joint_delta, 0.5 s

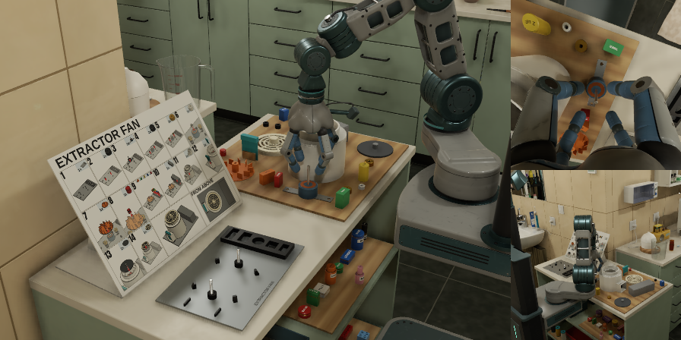R joints 57 -98 11 115 0 54 -21, 407 84 101, 0 -1 -100, 47 89 -1, 57, tips 0 -38 157, 38 0 158, 0 38 157, -38 0 157. Torso joints 520. Base. Camera -175 1286 797, 46 -75 -47, -86 -51 -1

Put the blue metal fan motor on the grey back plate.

R547456576499500424497501i500500500m500500500r500500500 T501
